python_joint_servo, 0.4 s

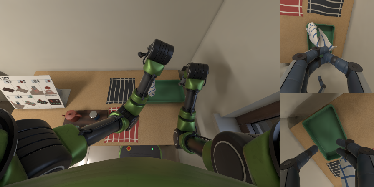R joints 4 8 129 -9 -89 -167, 536 -272 1061, 17 1 -98, -92 35 -16, 39, tips 0 -29 146, 12 28 147, -12 28 147. L joints -40 32 116 -33 -99 -159, 550 -62 1180, 26 0 -97, 97 3 26, 0, tips 0 0 140, 12 -5 145, -12 -1 143. Torso joints 667. Base. Camera 99 0 1655, 48 1 -88, 2 -100 0
right.servo_j([0.075, 0.143, 2.259, -0.165, -1.550, -2.910])
right.gripper.move(0.039)
right.move_thumb(0.000, -0.029, 0.146)
right.move_index(0.012, 0.028, 0.147)
right.move_middle(-0.012, 0.028, 0.147)
left.servo_j([-0.696, 0.553, 2.025, -0.581, -1.727, -2.771])
left.gripper.move(0.000)
left.move_thumb(0.000, 0.000, 0.140)
left.move_index(0.012, -0.005, 0.145)
left.move_middle(-0.012, -0.001, 0.143)
torso.move(0.667)
base.move(0.000, 0.000, 0.000)

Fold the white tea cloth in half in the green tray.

right.servo_j([0.075, 0.146, 2.260, -0.165, -1.554, -2.911])
right.move_thumb(0.000, -0.028, 0.146)
left.servo_j([-0.697, 0.556, 2.026, -0.582, -1.729, -2.773])
left.move_thumb(0.000, -0.017, 0.129)
left.move_index(0.012, 0.014, 0.134)
left.move_middle(-0.012, 0.013, 0.135)
